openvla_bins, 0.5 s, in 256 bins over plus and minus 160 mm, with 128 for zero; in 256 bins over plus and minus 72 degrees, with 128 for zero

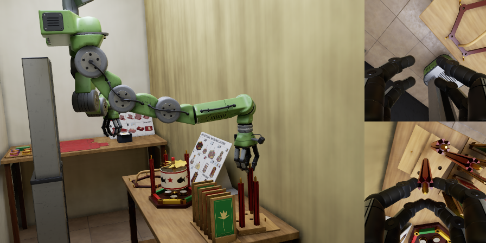R 260 187 1468, 6 99 14, -75 14 -65, 17, tips 19 -16 146, 18 17 146, -18 4 146, -18 -6 146. L -412 75 2152, 5 99 14, 89 2 -46, 30, tips 18 23 147, 18 -23 147, -18 -23 147, -18 23 147. Base. Camera 642, -6 -99 -14

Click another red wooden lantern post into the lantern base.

123 123 130 128 126 128 4 128 128 128 128 128 128 128 128 128 128 128 128 128 128 128 128 128 128 61 128 128 128 128 128 128 128 128 128 128 128 128 128 128 128
